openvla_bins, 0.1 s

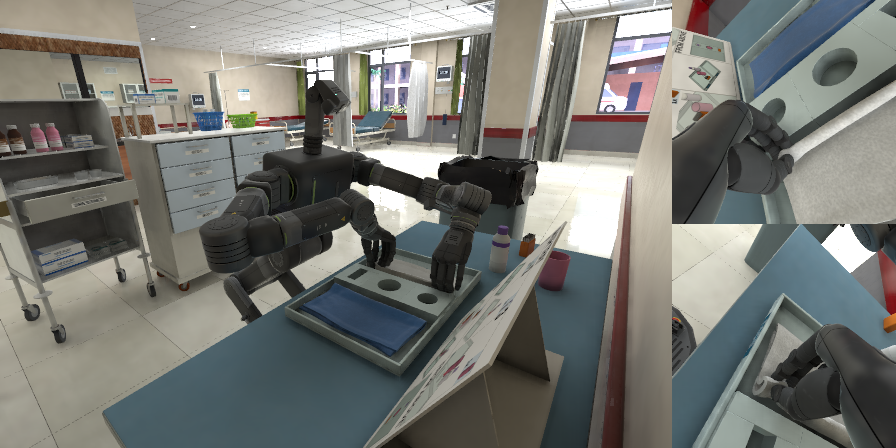R 108 111 955, 3 94 33, 64 -27 72, 0, tips 15 41 123, 21 56 127, 3 54 124, -13 48 122, -28 49 109. L 263 147 833, 3 95 33, 64 -27 72, 0, tips 16 -49 121, 21 -63 125, 4 -61 123, -13 -60 121, -27 -62 109. Base. Camera 465, -3 -94 -34

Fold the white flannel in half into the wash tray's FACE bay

128 128 128 128 128 128 0 126 117 134 129 137 132 128 133 130 128 131 128 128 131 128 128 128 128 128 128 128 0 127 138 133 128 123 130 128 126 129 128 126 128 128 127 128 128 128 128
